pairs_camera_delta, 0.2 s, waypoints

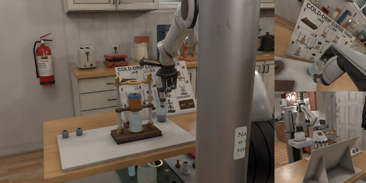R 118 44 1211, 4 97 25, 1 -25 97, 41, tips 22 23 177, 22 109 178, 9 62 105, -14 57 93, -31 55 85. Camera 466, -4 -97 -25

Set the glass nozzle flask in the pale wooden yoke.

position x=+1 y=+5 z=+1 rotation rx=+0.1 ry=+0.0 rz=+0.1 grip=-6 thumb thumb_x=+0 thumb_y=+4 thumb_z=+0 index index_x=+0 index_y=-5 index_z=+0 middle middle_x=+0 middle_y=+0 middle_z=+0 ring ring_x=+0 ring_y=+0 ring_z=-1 little little_x=+0 little_y=+0 little_z=+0
